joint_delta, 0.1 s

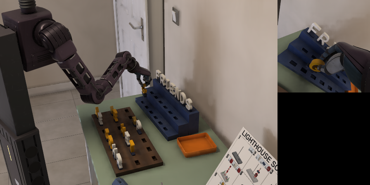R joints 18 7 -19 96 -11 -79 36, 534 -129 166, 5 -2 -100, 95 -31 5, 8, tips 12 28 104, 19 48 105, 5 48 105, -9 35 47, -18 35 43. Torso joints 807. Base. Camera -541 -1447 1063, 54 69 -48, 77 -64 -4

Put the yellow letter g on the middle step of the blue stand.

R549459481417474523517492t503523491i499488496m499489495r500500500l500500500 B500500500
